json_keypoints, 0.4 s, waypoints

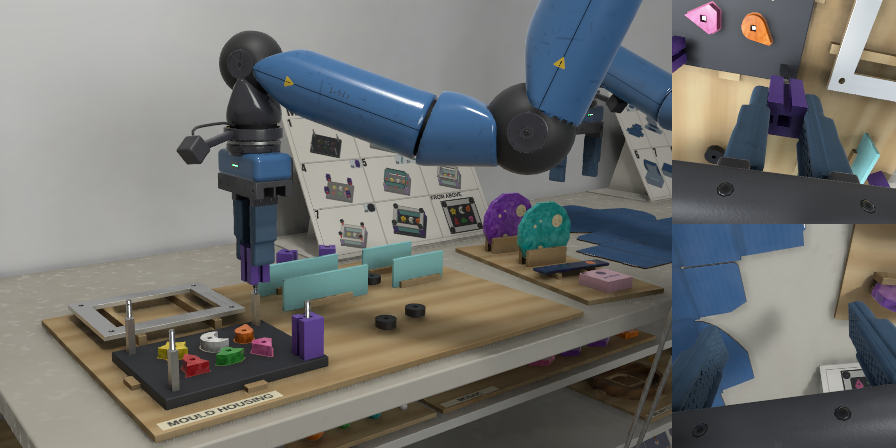R 485 -272 141, 0 0 -100, 0 100 0, 94. L 436 467 115, 0 0 -100, 100 -6 0, 25. Base. Camera -318 960 345, 76 -62 -21, -63 -77 1
{"right": {"points": [485.5, -271.6, 261.4, 485.4, -328.6, 141.4, 485.4, -214.6, 141.4]}, "left": {"points": [436.4, 467.0, 235.1, 459.0, 465.7, 115.1, 413.7, 468.6, 115.1]}, "base": [0.0, 0.0, 0.000]}

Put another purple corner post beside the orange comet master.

{"right": {"points": [485.5, -271.6, 261.3, 485.5, -328.6, 141.3, 485.5, -214.6, 141.3]}, "left": {"points": [436.5, 466.8, 224.7, 446.8, 466.5, 104.7, 426.5, 467.8, 104.6]}}
